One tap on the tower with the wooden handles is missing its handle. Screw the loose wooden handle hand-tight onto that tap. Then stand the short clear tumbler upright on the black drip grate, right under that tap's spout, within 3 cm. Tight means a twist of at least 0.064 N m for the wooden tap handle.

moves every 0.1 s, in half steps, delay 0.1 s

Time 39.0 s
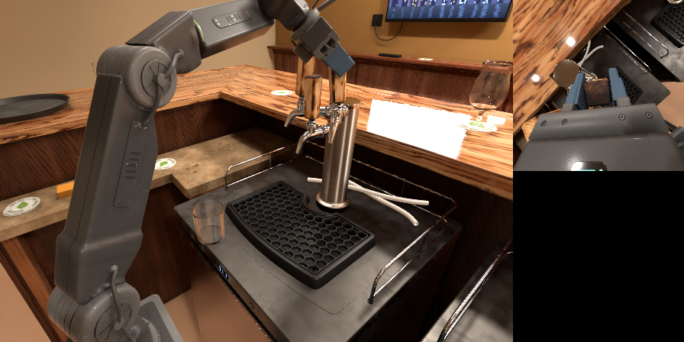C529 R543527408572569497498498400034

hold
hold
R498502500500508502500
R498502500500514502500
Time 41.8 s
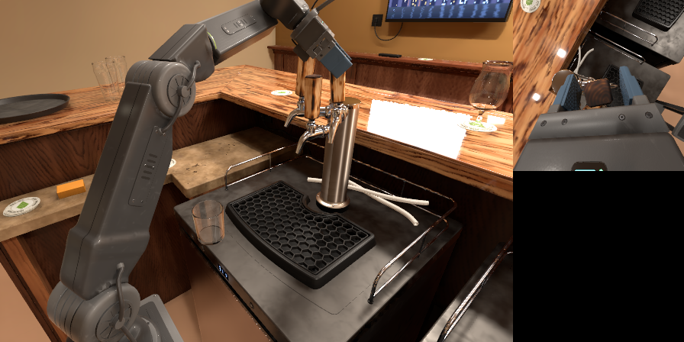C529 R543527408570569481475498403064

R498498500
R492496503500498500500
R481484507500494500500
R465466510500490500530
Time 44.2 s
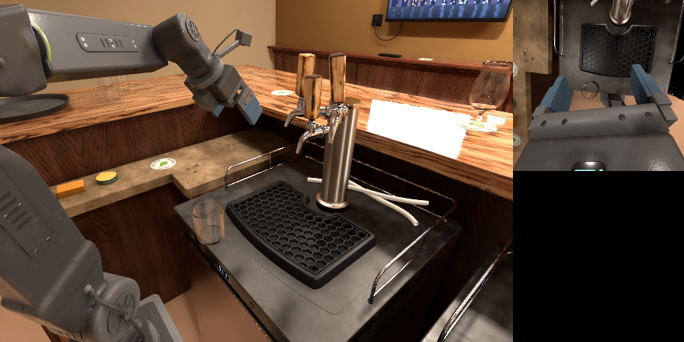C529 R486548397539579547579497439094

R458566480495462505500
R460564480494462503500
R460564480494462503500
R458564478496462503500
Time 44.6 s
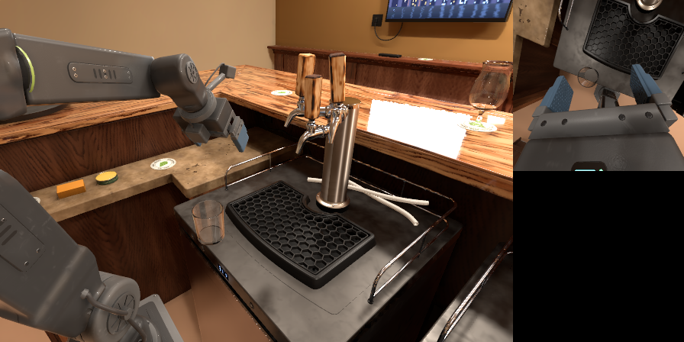C529 R476564392520582553595498468094

R458566480496462503500
R461566482494464503500
R468570489494466503500
R475576498494470503500
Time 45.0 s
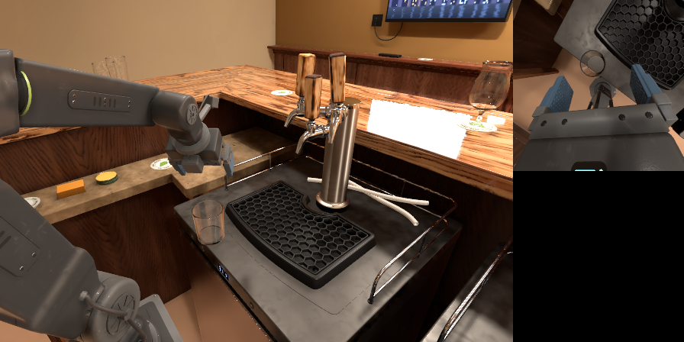C529 R468576389506584554600499491094

R484580511494476501500
R491582518496480499500
R495570517496486499500
R498550512496490501500
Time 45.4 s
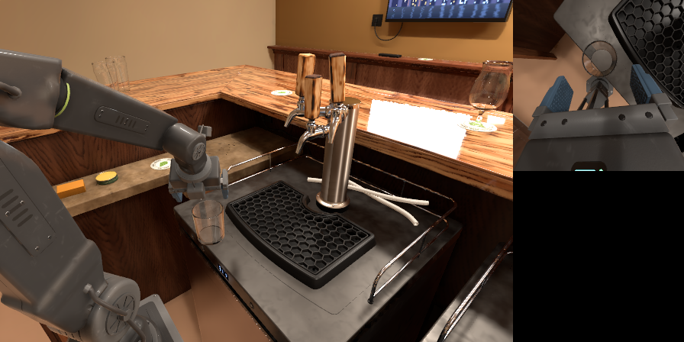C529 R464593391495586551599500510094

R499528506
R500510502500498500500
R498502500
hold
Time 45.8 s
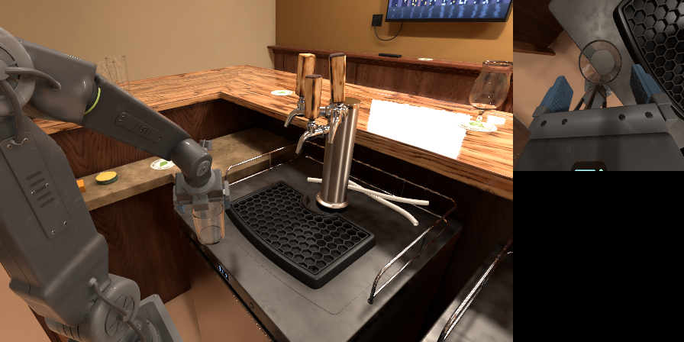C529 R464600392493587549599500515094

R500500500
hold
hold
R501508504
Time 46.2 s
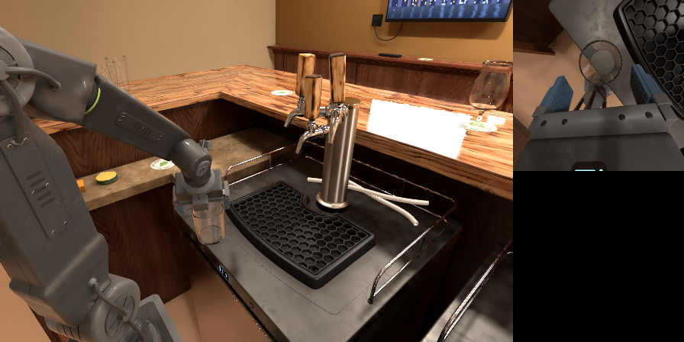C529 R464600392493587549599500515094

R502520512
R501534520500502500500
R501548528
R499554531500502500500
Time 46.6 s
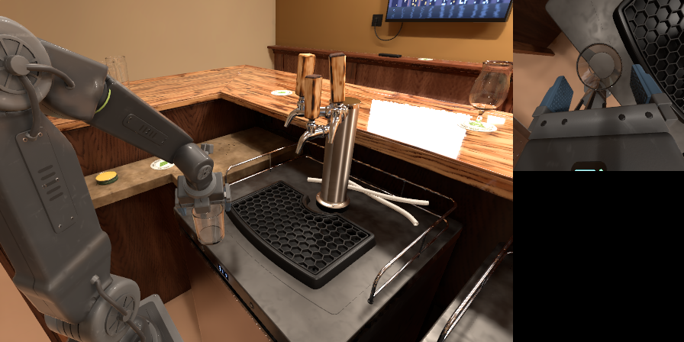C529 R464604395493587549599500514094

R499550529
R499540520
R498526514
R499514508
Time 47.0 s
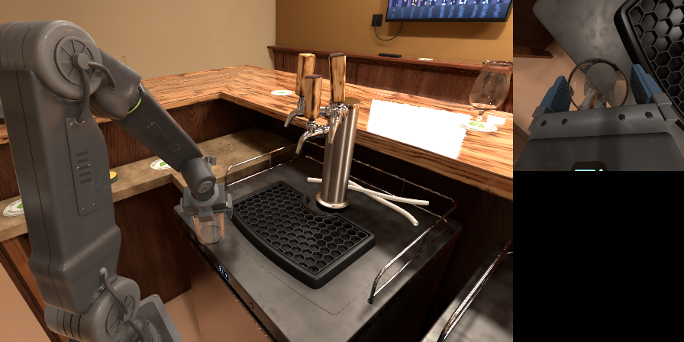C529 R464615401493587549599500513094

hold
hold
R500500498500500500496
hold
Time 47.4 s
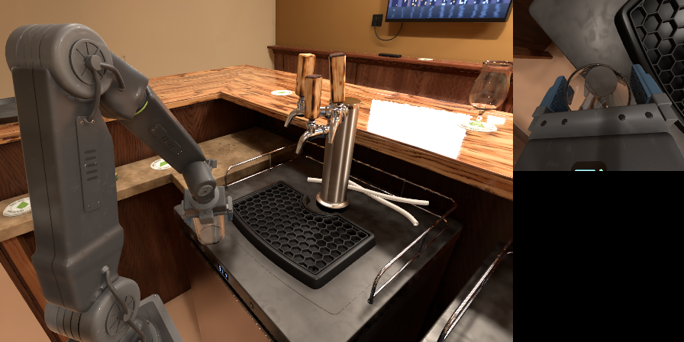C529 R464617402493587549599500513094

R500500500
R500500500500500500496
hold
R500500500500500500496
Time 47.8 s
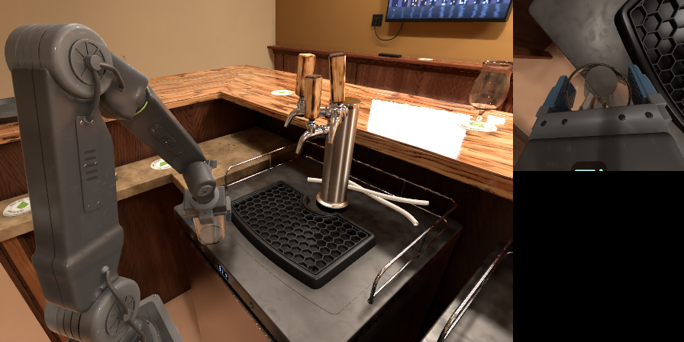C529 R464617402493587549599500513086

hold
R500500500500500500496
hold
R500500500500500500496
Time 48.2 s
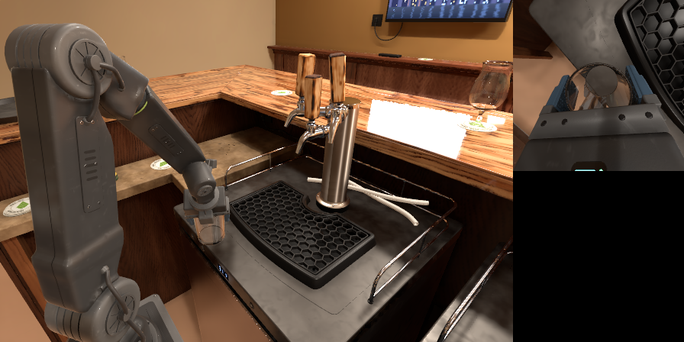C529 R464617402493587549599500513079

hold
hold
hold
hold
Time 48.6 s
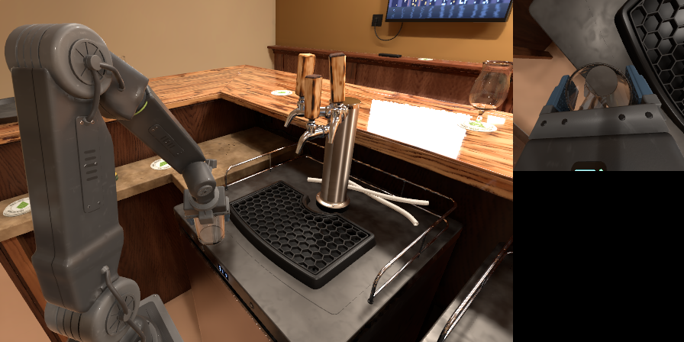C529 R464617402493587549599500513079

R502488500
R506474499
R516456501
R531444501
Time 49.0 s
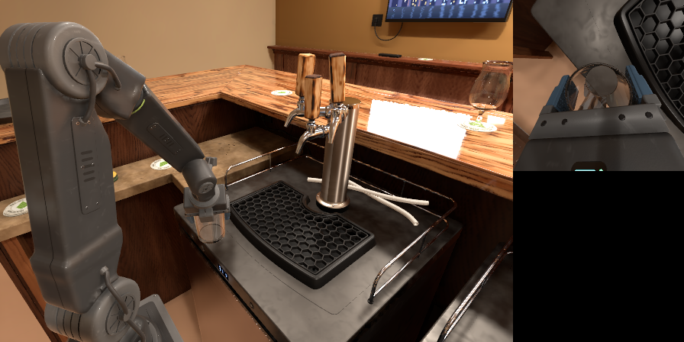C529 R465613401493587549599500513079

R559450499500504500500
R585464496500508500500
R603482497500516500500
R611492498502524500500
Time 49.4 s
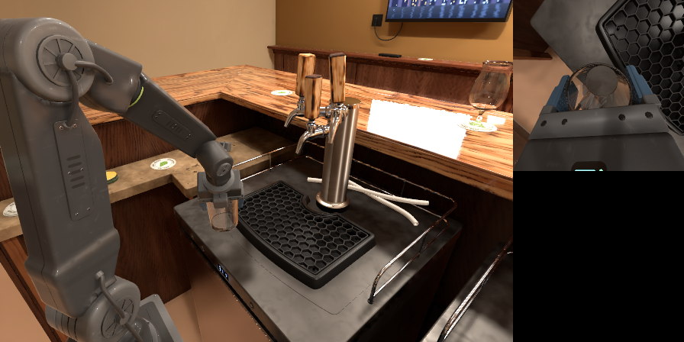C529 R479604401495587550600501509079

R615500498502530498500
R615502496500532498500
R615502496500532500500
R615502496500532500500
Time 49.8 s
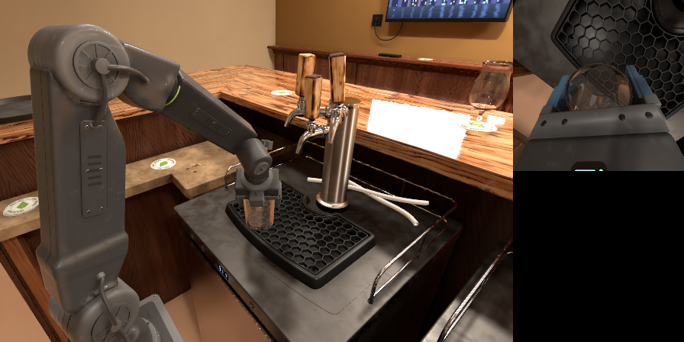C529 R503604400506587550599500488079

R615502496500532498500
R609504497500530498500
R591512497500522500500
R569520499500516500500
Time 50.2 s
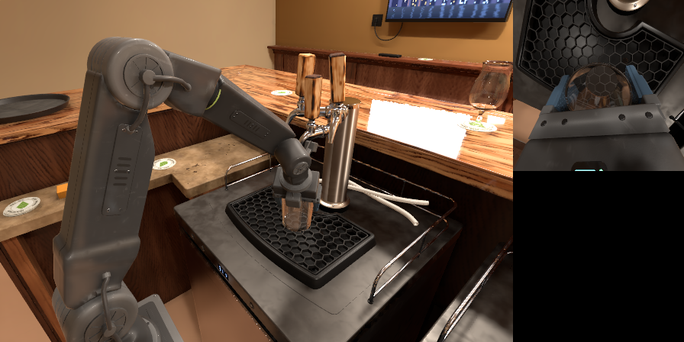C529 R524605399516587547595500469079

R542524499
R520524501
R506516501
R502508500
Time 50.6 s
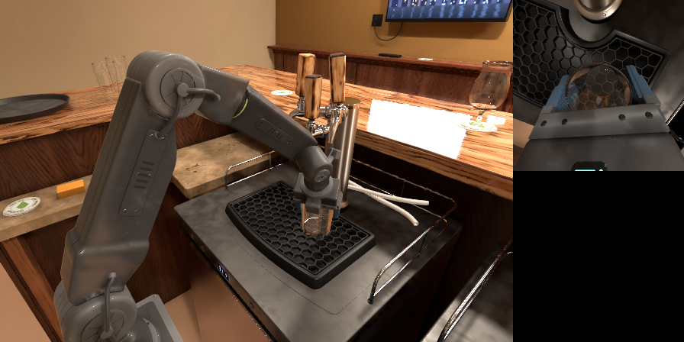C529 R534610398519587546593500462079

R500502500
hold
hold
hold
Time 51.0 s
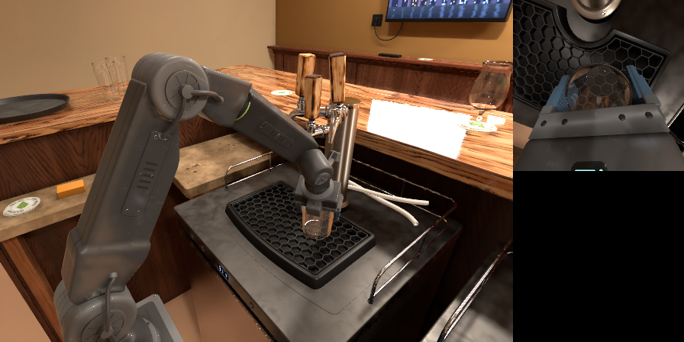C529 R535611399519587546593500462079

R500502500500500500515
hold
hold
hold
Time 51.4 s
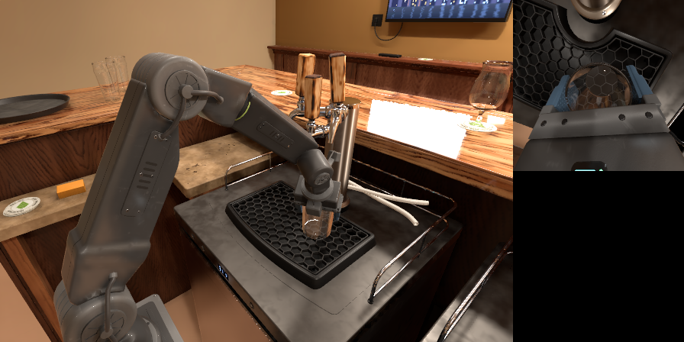C529 R535611399519587546593500462081

hold
hold
R500498498
R497490494
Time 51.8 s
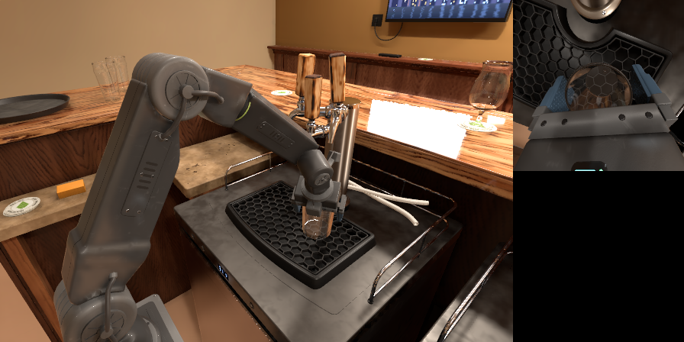C529 R535611399519587546593500462094

R494478489
R493462481
R490448473
R482440464
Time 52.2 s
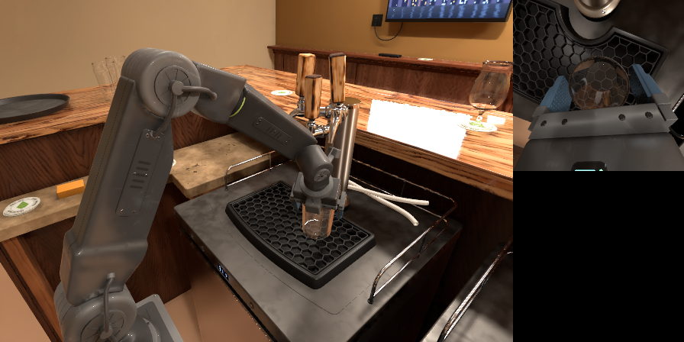C529 R534606396519587546593500462094

R475442457
R467446449
R463454445
R466468455
